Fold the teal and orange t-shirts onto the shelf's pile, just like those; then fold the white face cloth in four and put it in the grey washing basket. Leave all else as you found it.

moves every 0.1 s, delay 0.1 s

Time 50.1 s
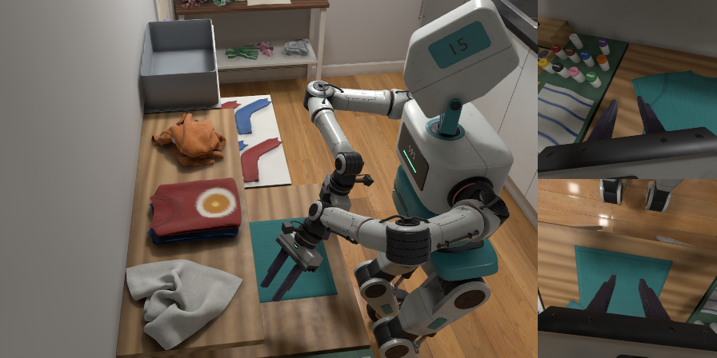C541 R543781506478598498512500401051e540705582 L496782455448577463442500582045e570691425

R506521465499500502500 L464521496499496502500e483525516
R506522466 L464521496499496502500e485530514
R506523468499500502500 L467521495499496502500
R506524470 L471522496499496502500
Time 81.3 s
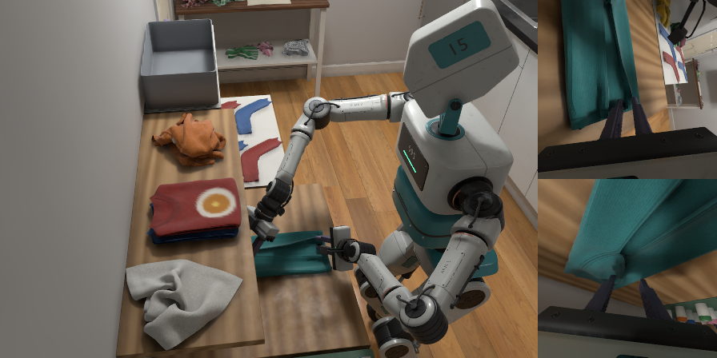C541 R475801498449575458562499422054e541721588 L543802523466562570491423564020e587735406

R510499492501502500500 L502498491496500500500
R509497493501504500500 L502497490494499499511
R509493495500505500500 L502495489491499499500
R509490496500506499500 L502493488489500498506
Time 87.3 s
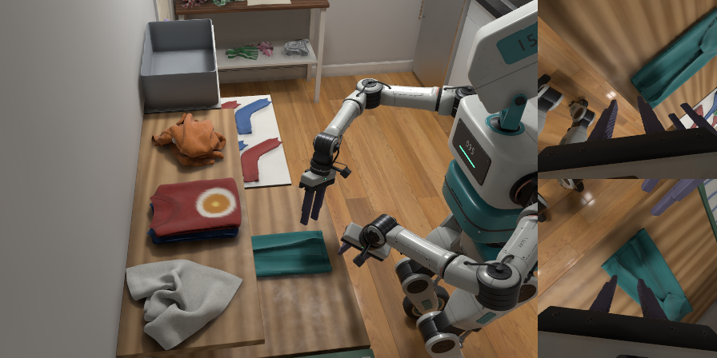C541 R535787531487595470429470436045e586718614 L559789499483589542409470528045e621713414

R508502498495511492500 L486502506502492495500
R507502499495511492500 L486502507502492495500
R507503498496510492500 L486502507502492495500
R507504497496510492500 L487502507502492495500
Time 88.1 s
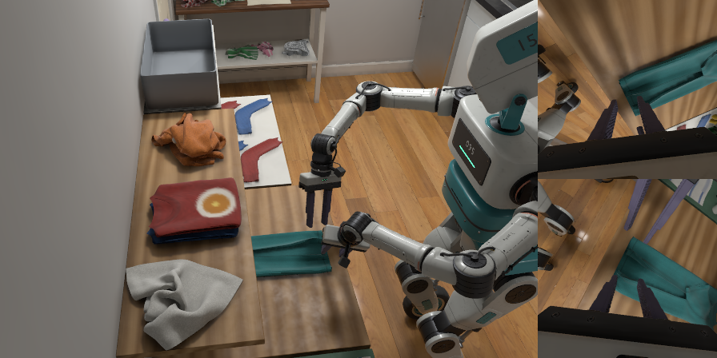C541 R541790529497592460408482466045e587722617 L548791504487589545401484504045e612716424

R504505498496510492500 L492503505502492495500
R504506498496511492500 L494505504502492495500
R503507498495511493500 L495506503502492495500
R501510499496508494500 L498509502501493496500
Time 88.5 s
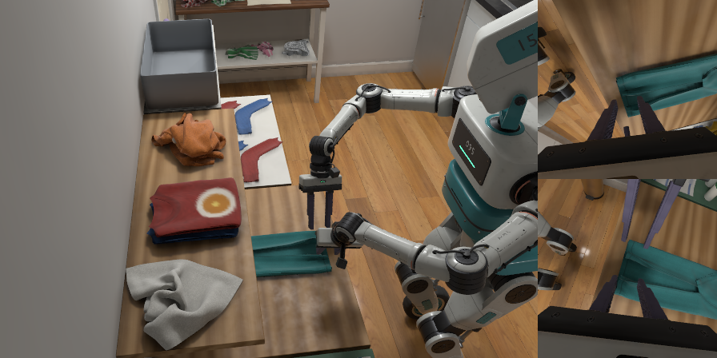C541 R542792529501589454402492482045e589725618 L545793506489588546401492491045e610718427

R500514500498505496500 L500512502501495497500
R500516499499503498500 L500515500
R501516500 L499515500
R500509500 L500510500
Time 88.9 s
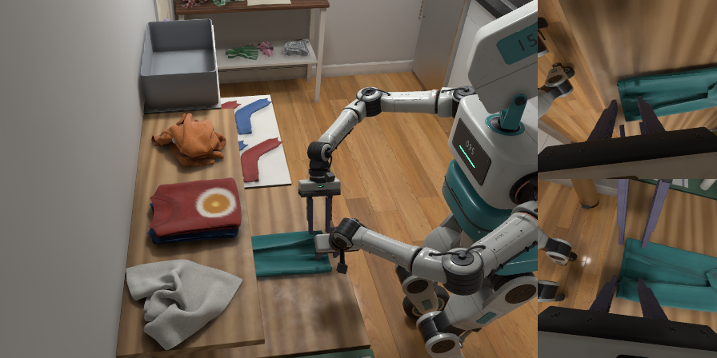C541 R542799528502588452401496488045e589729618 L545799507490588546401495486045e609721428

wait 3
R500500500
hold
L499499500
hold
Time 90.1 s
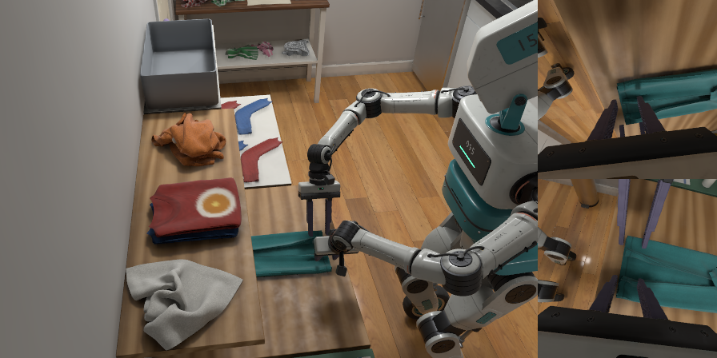C541 R542801528502588452401496488045e589730618 L545800506489588546401495487045e609722429

R498508501 L499509498
R498509501 L499511498
R498509501 L499510499
R499507500 L500507499
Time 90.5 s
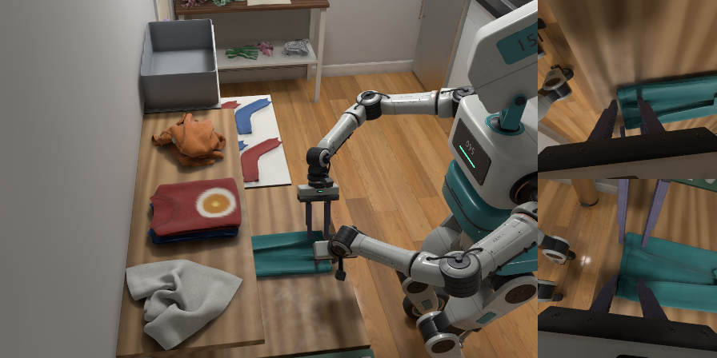C541 R541804529502588453401496488045e589732617 L545805506489588546401495487045e609724429

R499505500 L500504499
L500502499
R500501500
hold
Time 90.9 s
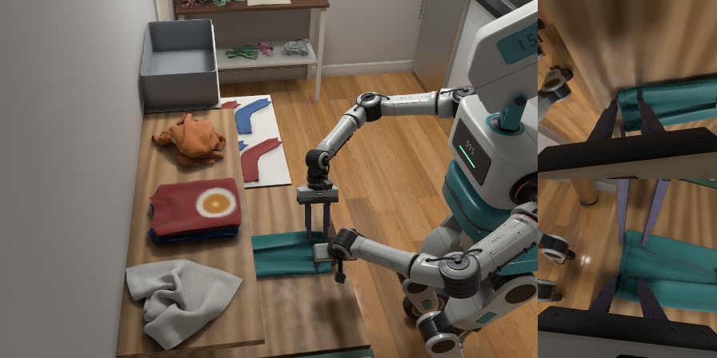C541 R541806529502588453401495488045e589732616 L545806505489588546401495487045e610725429

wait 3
R500501500 L500501500
R500503500 L500503500
R500504500 L500504500
R500504500 L500504500
L500504500500500499500
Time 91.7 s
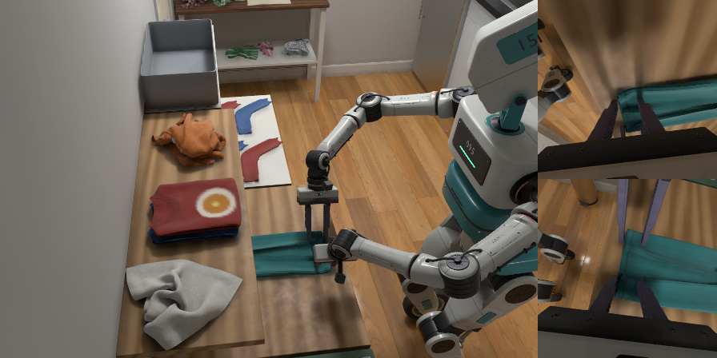C541 R541806529502588452401495488045e589733616 L545806505489588546401495486045e610725429

R500504501 L500504500
hold
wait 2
R500505500500500500494 L500505500500500499495
hold
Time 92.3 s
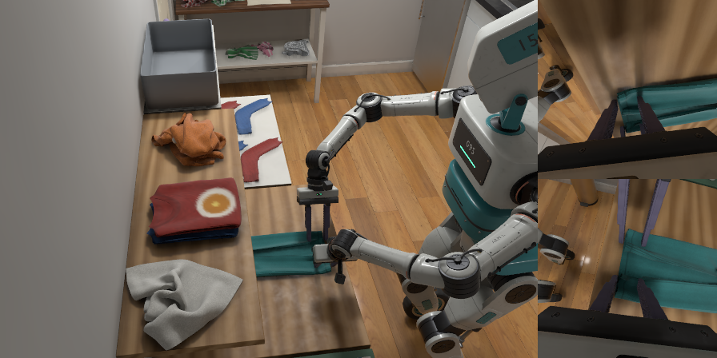C541 R541806529502588452401495488045e590733616 L545807505489588546401495486044e609725430

R500504501 L501504500
hold
R499504500501499500494 L501505500500500499494
R498504500 L500505500
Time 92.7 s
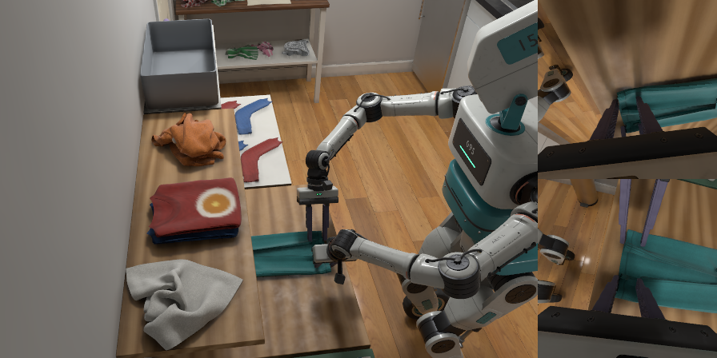C541 R541806529502588452401495488034e589733616 L544806505489588546401495486034e609725430

R497504500500500500494 L499505499499501499494
R497504500 L498505499
R497504500501500500494 L498505499500500499494
R497505500 L498505499
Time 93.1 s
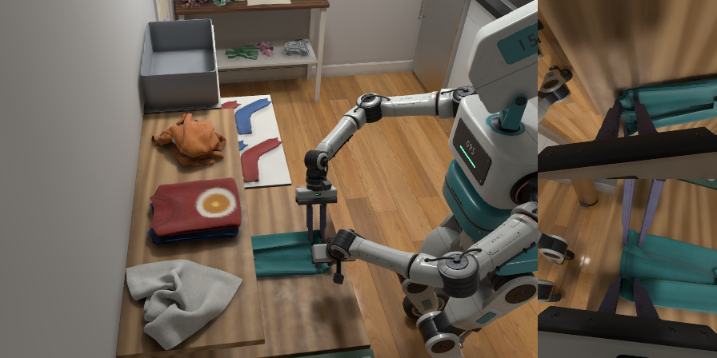C541 R540806529502588452401495487022e589733615 L543806505489588546401494487023e609726430

R497505500500500500495 L498505499500500499494
R497504500 L497505499
R497504500501500500493 L498505499499500499495
R496505500 L498505499
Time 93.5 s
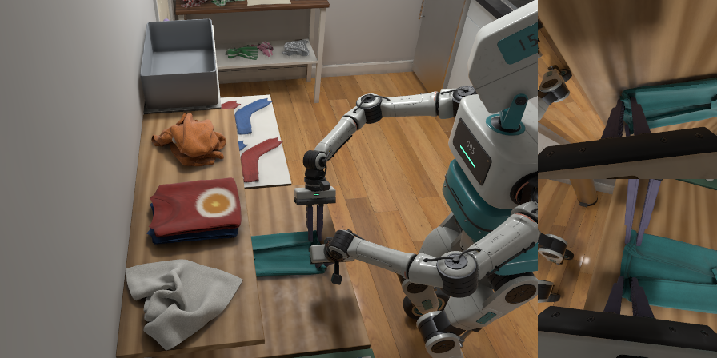C541 R539806528502588452401495487012e589733614 L542806505489588547401494487012e609726431

R497505501500500500496 L498505499499500499496
R497505501 L497505499
R497505501 L497505499
R497505500 L497505499
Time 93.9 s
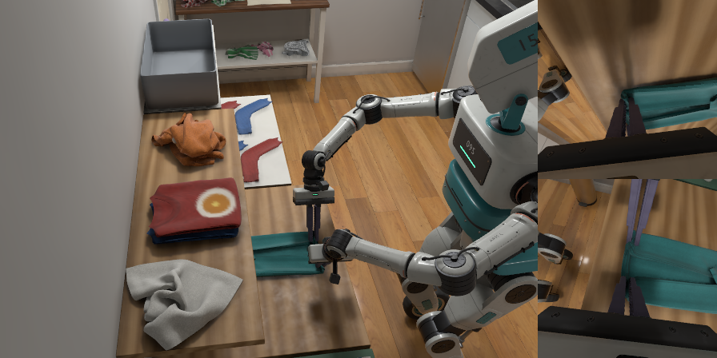C541 R538806528501587451401495487008e589733614 L541806505489588546401495487008e608726432

R496505500 L497505499
R496505500 L497505499
hold
L499505499
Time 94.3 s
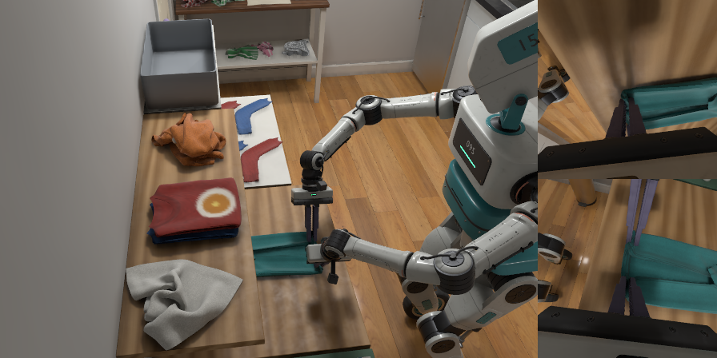C541 R536806528501587451401495487008e588733613 L540806505489588546401495487008e608726433

R499504501
hold
R499505501
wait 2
R501499501501500501500 L501499499500499501500
R503493502501500503500 L503493499500499502500
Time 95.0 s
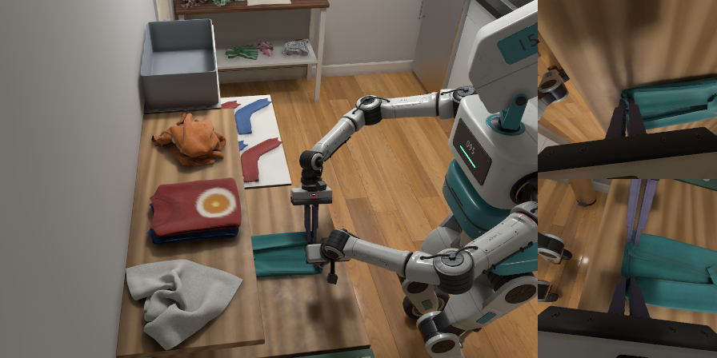C541 R536806528501588452401494487008e588733613 L540806505489588546401494486007e608726432

R506487501501500505500 L505488500499500505500
R510484501500500506500 L509484501499500507500
R515485502500500505500 L514485502499500505500
R517487502500500503500 L517487503500500503500
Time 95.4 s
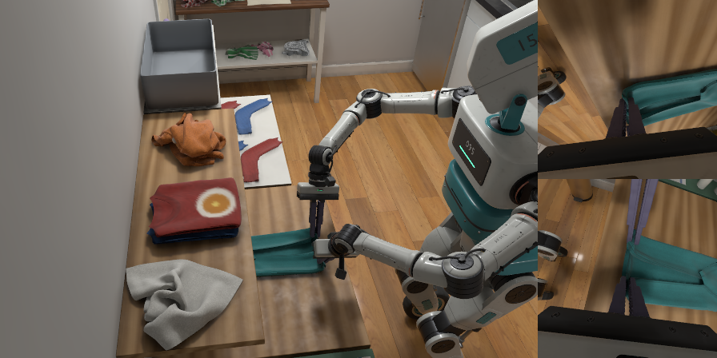C541 R541800529494588452402486488008e590729621 L544800505481587545402486486007e611721426

R520489502499500502500 L520489503500500502500
R522491502499500502500 L522489504500500502500
R523491503 L524490504500500502500
R523491503500500501500 L524491503500500502500
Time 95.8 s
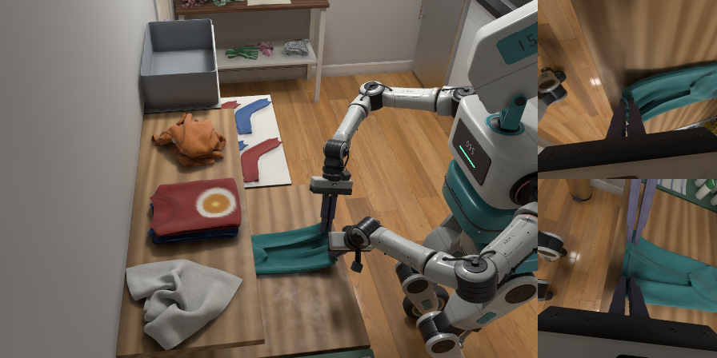C541 R550795530491587452402483488008e593727628 L553795507478587545403482486007e616717420

R523492503500500502500 L523492503
R523493503 L523493503499501501500
R523494504 L523494503e506491493
R523494504 L523495504500500499500
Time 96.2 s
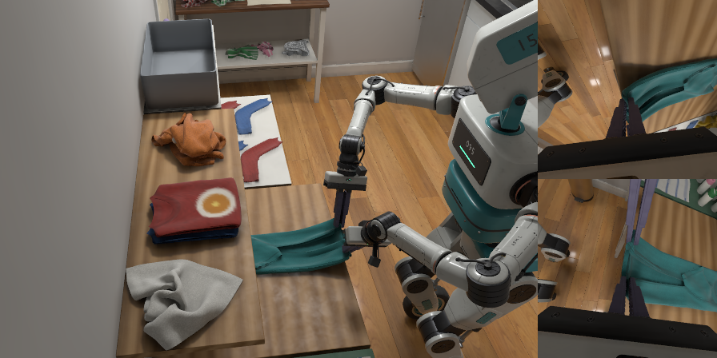C541 R560792531488587452403481488008e596725634 L564792508476587544403480487007e619714416

R524495503e505493509 L524495504
R524495503500499499500e505494508 L524496502500500499500
R524496503500499498500 L524496502
R525497503 L524497503500500498500
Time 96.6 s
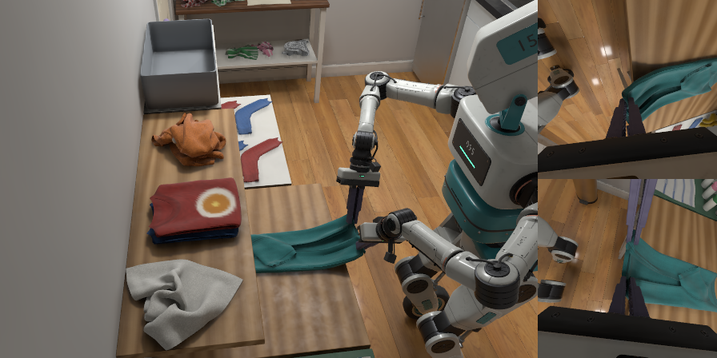C541 R571789533490587452402482488008e599724638 L575789509477587544403481486007e622712413

R524497503 L524497504
R524497504501500499500 L524497504
R524497504501500498500 L525496503501500498500
R524496503500500497500 L525496504501501497500
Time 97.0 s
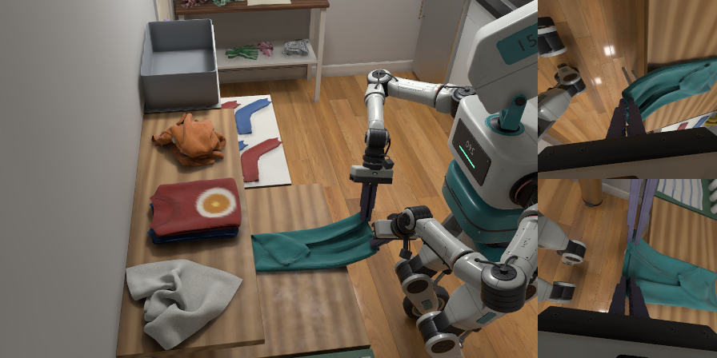C541 R582788534491587452402483488008e601723641 L585788511479587545402483486007e625712411

R526496503500500495500 L525497504500501495500
R527496504501500494500 L525497504500500494500e501496499
R526496504501500494500 L526496504501500493500e502496499
R525496504501499493500e501495501 L526497503501500493500e502497497
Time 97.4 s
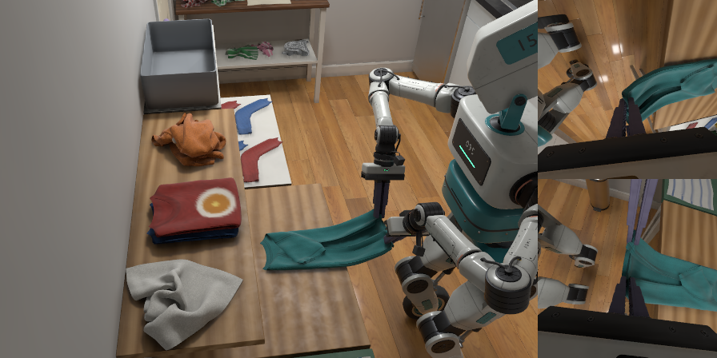C541 R593786536498588453401491488008e603723643 L597786512486588545401491486007e626711410

R524497504501499493500 L525498503501500493500
R521498504501500494500 L523498503501500494500
R516499503501500495500 L517498503501500496500
R510498501 L510498502500500497500
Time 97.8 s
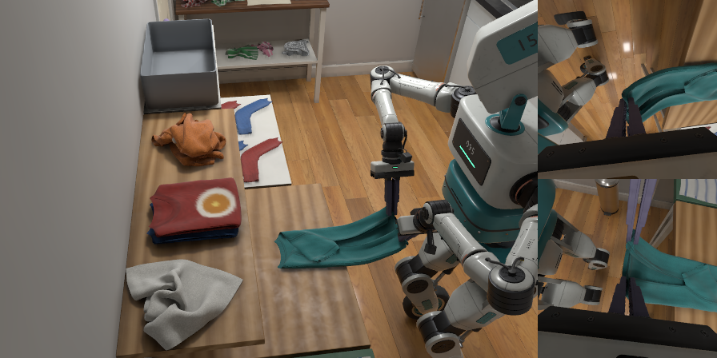C541 R603785537506589454401500488008e604722644 L606785513493588547401500486007e627711409

R506499500 L505499501500501498500
R502500500500500499500 L502500500500501499495
L500500500500500500500
hold
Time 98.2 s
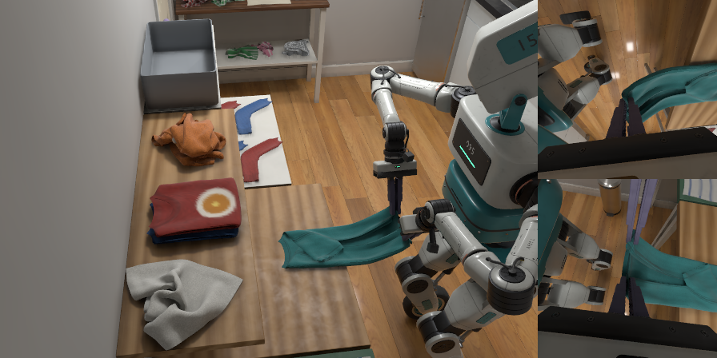C541 R604785537507588454401501487008e604722644 L608785514495588546401501486007e627711409

hold
hold
hold
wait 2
R503497500 L502497500
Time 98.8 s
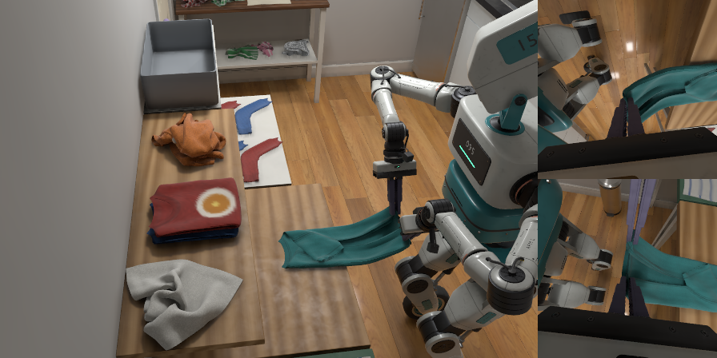C541 R604785537507588454401501487008e604722644 L608785514495588546401501486005e627711409

R506493501500500499500 L505493501500500499500
R507488501 L506488501501500498500
R505485500500500498500 L506485502501500497500
R500483499500500497500 L501483502
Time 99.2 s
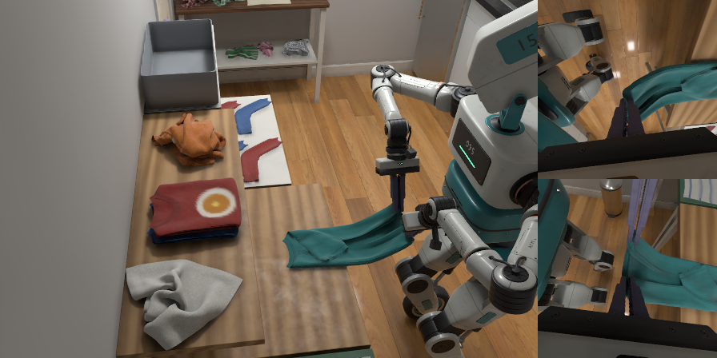C541 R607780538509588454401503488008e604720644 L610780514497588547401504486005e628709409

R494484499 L494482502500500498500
R488484499500500499500 L487483499500500498500
R483484499500500498500 L481484498501500498500e499492502
R479485498500500498500 L478485498501500498500e497492504
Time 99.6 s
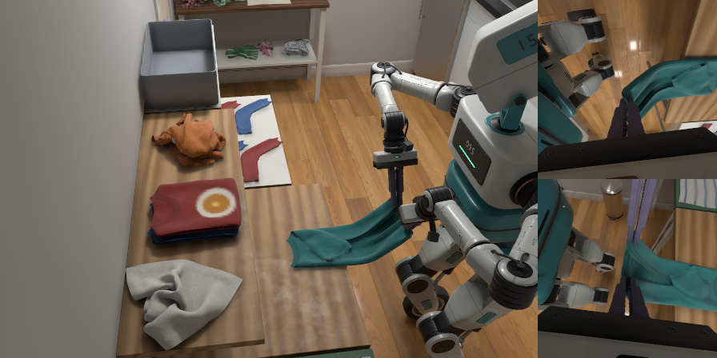C541 R602773537511588454401506488008e603717643 L605772514499588548401507486005e627705409

R476487499500500498500 L476486498500500498500
R476488499500500498500 L477488498
R478489498 L477489499500500499500
R478491498500500499500 L478490498501500499500
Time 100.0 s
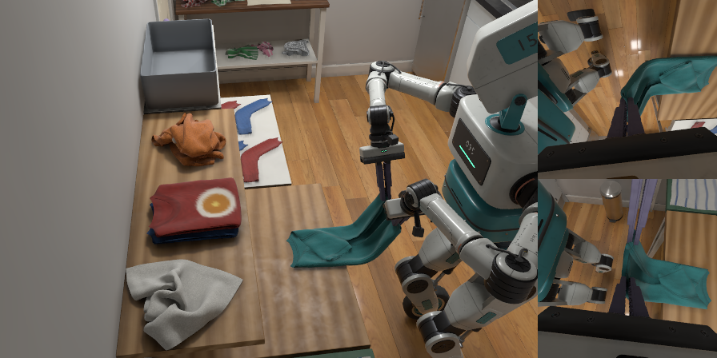C541 R591767537514588454401509488007e600715640 L594767513502588548401509486005e624703412

R478492499501500499500 L478491498501500499500
R478493498501500499500 L477492498500500498500
R477493498500500499500 L478493499
R476494498500500499500e493495491 L477494499500499499500
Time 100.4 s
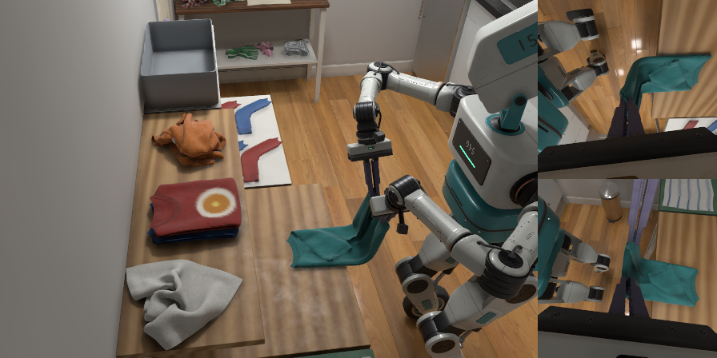C541 R581764536516588455401511487007e597714636 L584763513504588548402512487004e621703415

R476494498500500499500 L477495498500499499500
R477495498500501499500 L477496497500500499500
R478497498500501499500 L477498498500500499500e490497511
R477500498501500498500 L477500498500500498500
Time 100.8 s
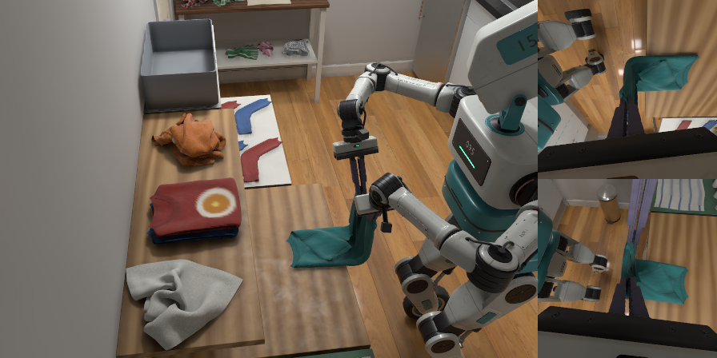C541 R571762535517587455402513488007e594713632 L574761512506587548402514486004e617703419

R477502498 L477501498
R477504497500500499500 L477502498501500499500
R477505498500500498500 L477503498501500498500
R477508498 L477507498500499498500
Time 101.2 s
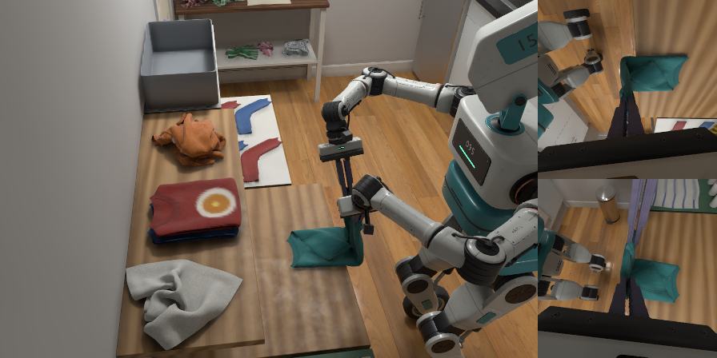C541 R561763534521587455402517487007e590714625 L564762511509587549402517487004e612705424

R477509498500501499500 L477510498500499498500
R478510498500501498500 L478511497
R479510498501500498500 L479511498500500499500
R480511498 L481511498500500499500
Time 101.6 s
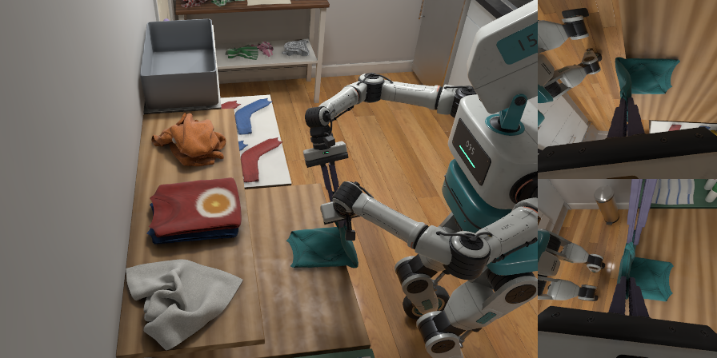C541 R550768533524586456403521487007e587716617 L553767510511586549403520487004e608708431

R482512498 L483512498500500499500
R483515499500501500500 L483514498
R484517499 L483517499
R484518498 L483520499
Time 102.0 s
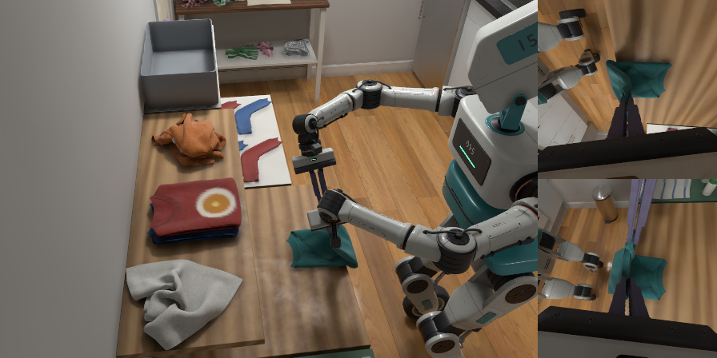C541 R543774533524586456403521488007e585718611 L546773509512586549403521487004e604712438

R485520498 L485521499
R487522499 L487522498
R488522499 L489522498
R490522499 L490521499
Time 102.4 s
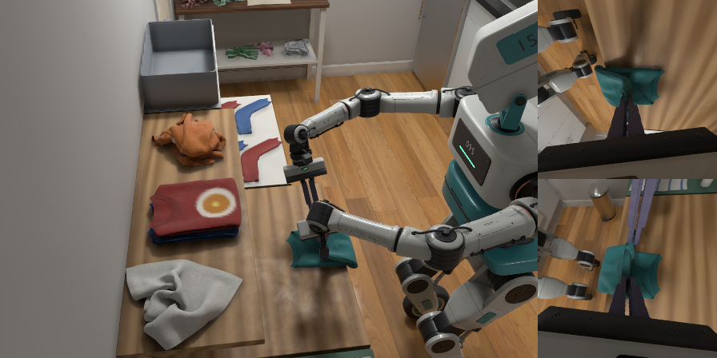C541 R537783532524586455403521488007e584722604 L540783509512586550403521487004e601717444

R492521499 L492521500
R494521499 L494521500
R495519499 L495520499
R496515499 L496515500
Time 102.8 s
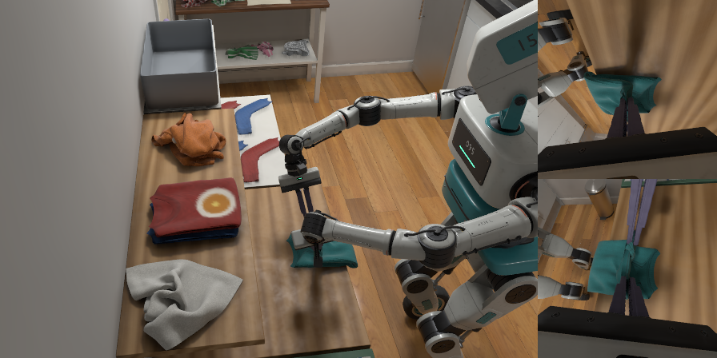C541 R534792532524586455403521488007e584726599 L537792509512586550403521487004e600722449

R497510499 L498510500
R499504500 L500504500
hold
hold
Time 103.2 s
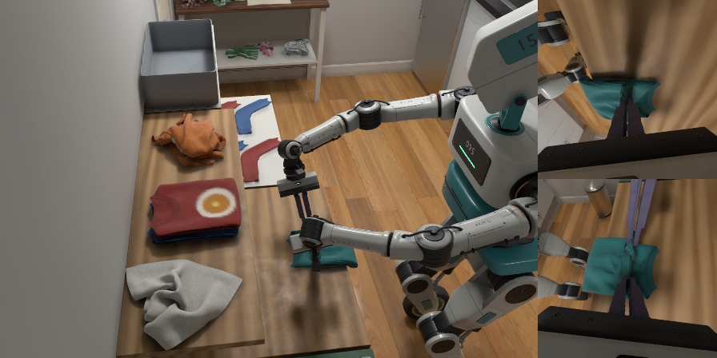C541 R534795531524586455403521488007e584727597 L537795509512586549403521487004e600724450

L500500500
L500500500500500499500
hold
R499500500
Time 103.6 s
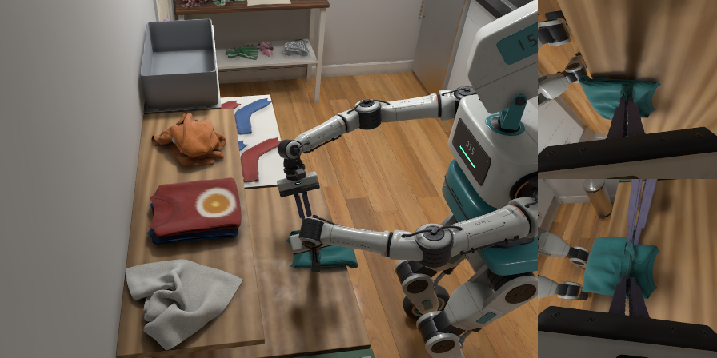C541 R534795532524586456403521488007e584727597 L537795509512586549403521487004e600724451

hold
hold
hold
R499501500500499500500 L499501500
R497503500 L497503500
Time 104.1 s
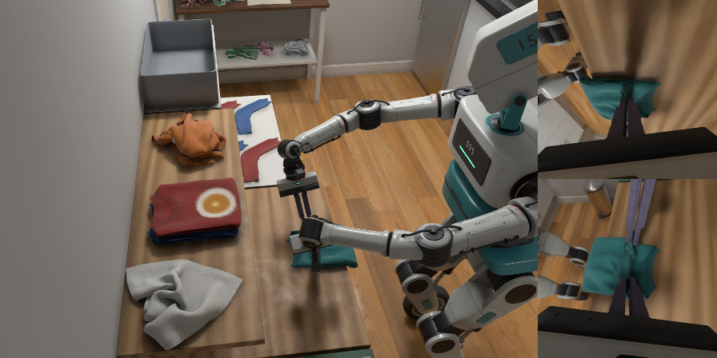C541 R533795532524586456403521488007e584727596 L537795509512586549403521487004e600724452

R494506500 L495506500
R493508501500500499500 L494507500
R495506501 L495506500
R497504501501500500504 L497504500499500500515
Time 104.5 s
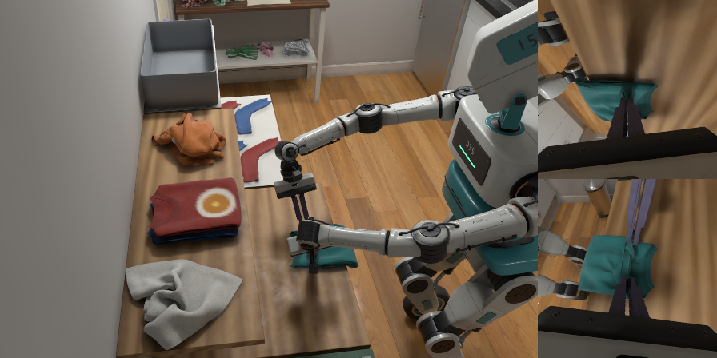C541 R531798532525586455403522487007e584728589 L535797509512586550403522487004e599726457

R499502501 L499502500499500500504
R501500501500500500518 L500500500500500500521
R503499501 L502499500
R504498500500500500519 L504498500500500500537
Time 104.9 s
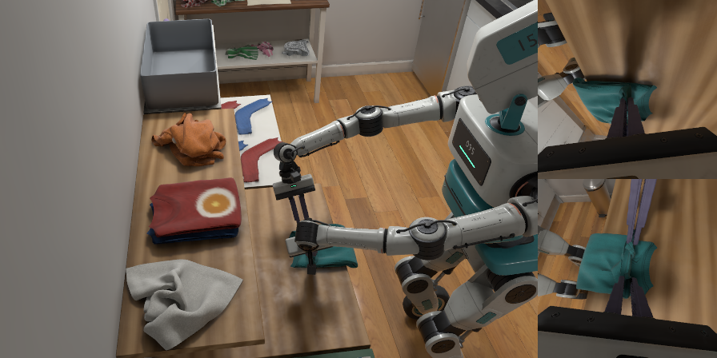C541 R531798532525586456403522488025e584728590 L534798509512586549403522487017e599726457

R505498501 L505497500
R505497501500500500507 L504497500500500500540
R504498501 L503498501500500500519
L502499501
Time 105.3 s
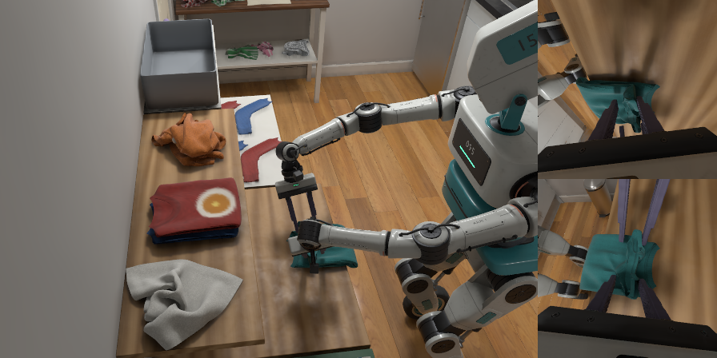C541 R533797532525586456403522488051e584728595 L536797509512586549403521487051e599725453

L501500500
L501500500
hold
L500500500500500501500
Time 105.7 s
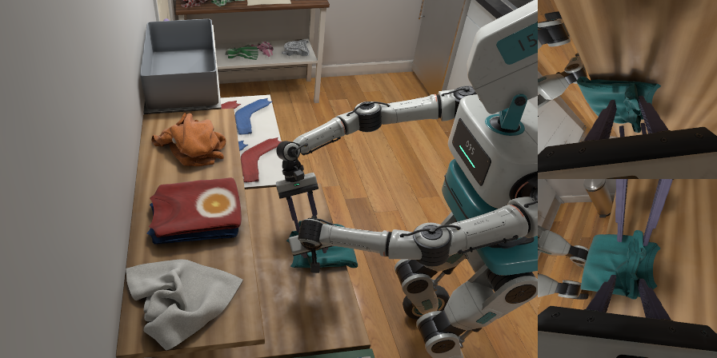C541 R533797533525586456403522488051e584728595 L537797509512586549403521487051e600725452

R497500500500500502500 L497501500500500502500
R494501499499500504500 L493501499500500503500
R489502498499500506500 L489502499499500506500
R486502498499500508500 L485502498499500508500
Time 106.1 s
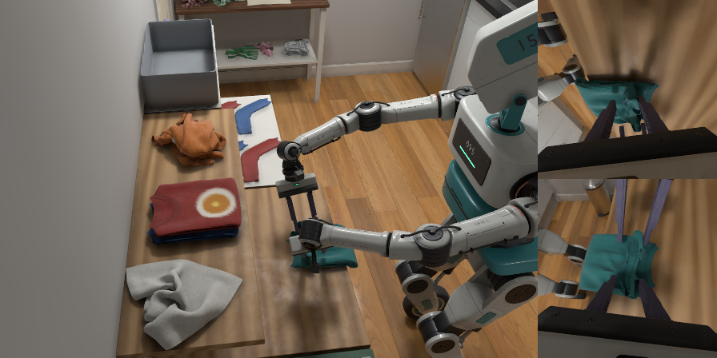C541 R531797532521587455402518488051e584728596 L535797509509587549402517487051e600725452

R483501498499500509500 L482502497499500509500
R480501499499500509492 L481501497499500509492
R478501498499500508500 L480501498499500509500
R478501497499500507487 L479501498499500507488
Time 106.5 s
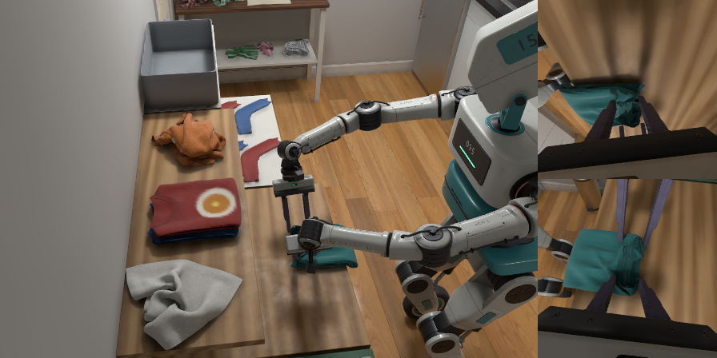C541 R522798531509588454401503487051e584728595 L526798507496588547401502487051e600725452

R483501497499500507500 L483500498499500506500
R488499498499500506500 L489499499499500506500
R493496499499500505500 L493495498499500505500
R496492499499500504500 L496491499499499504500
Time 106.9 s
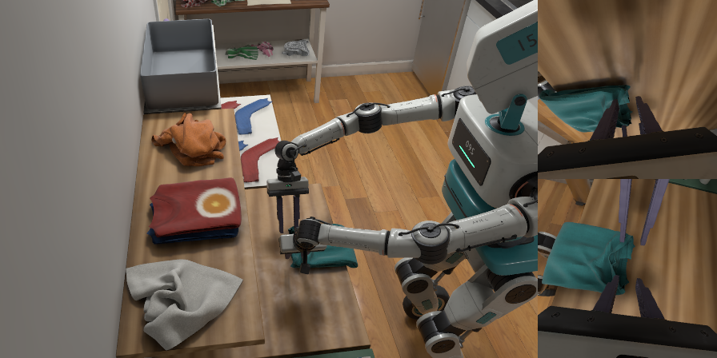C541 R516797530501588453401494487038e584728594 L520797507489588546401494487039e599724453

R499487501500500503500 L498486500500499504500
R499483501500500503500 L499483500500500503500
R500481500499500503500 L499481499499500503500e500486491
R500481499499500503500 L499481500e502485493
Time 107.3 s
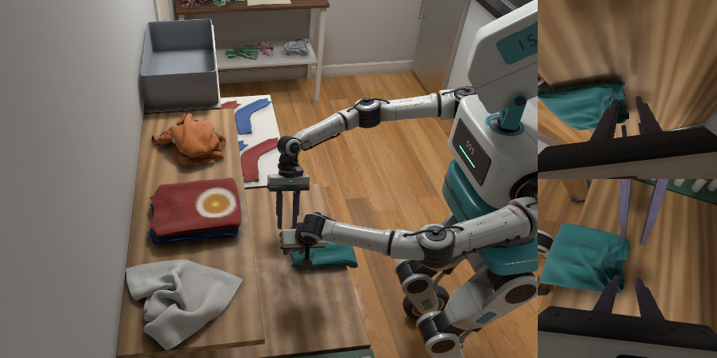C541 R516791531497588452401490487038e584725600 L519791507484588545402489486039e600720448

R499484499 L499484500500500502500
R499489499500500501500 L500489500
R500495499
hold
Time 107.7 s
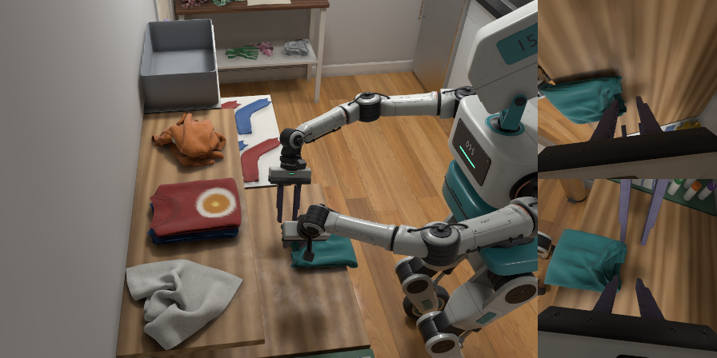C541 R516785530495588452402487487038e584723602 L519785507482588545402487486039e601717446

L500500501
R500500500
R501500501 L501500500
R502499504501498501500 L502499499500500501500
R504497507502496501500 L504497497500500501503
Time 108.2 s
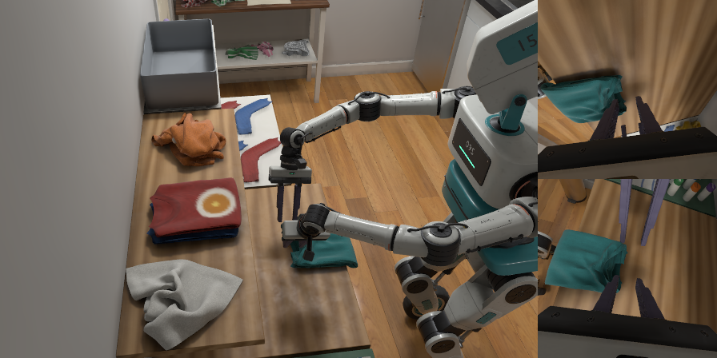C541 R516785530495588452402487487038e584723603 L519785507482587545402487486039e601717445

R508495512502493502500 L507495496500500501500
R512494517503491503505 L509494495500500502500
R514493521504489504500e504491522 L511493495500500503500
R515492521505488504500 L513493495500501502507
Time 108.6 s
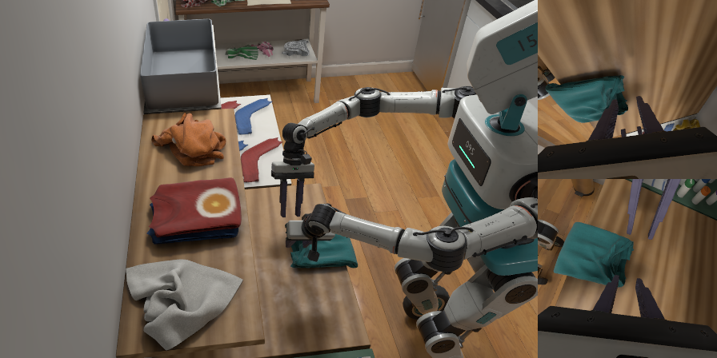C541 R520783537496589455405483475038e585720611 L522782505479587545402484486042e604714437

R514492521505488503500 L513493495499501502500
R513492521505488503506 L512494495499500502500
R513492522504488504500 L512494495500500502500
R514492522504488504500 L512494494500500502506
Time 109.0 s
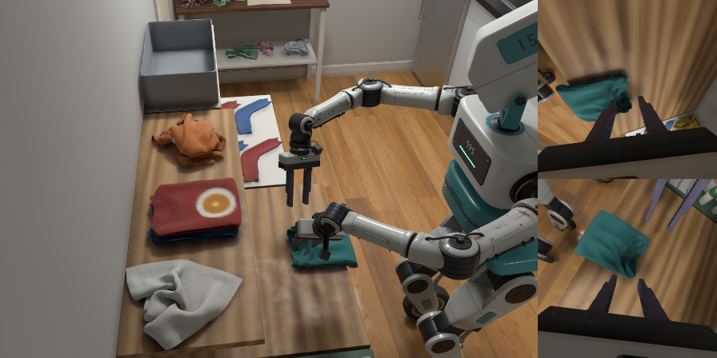C541 R526779546498592462412480456047e588717620 L528779503476586544403480487049e608711430

R514492522505488503500 L511494495500500502500
R514493522505488503504 L510494496500500502500
R515493521505488504500 L510495495500501502500
R515493520505487504500 L510495495500501503504
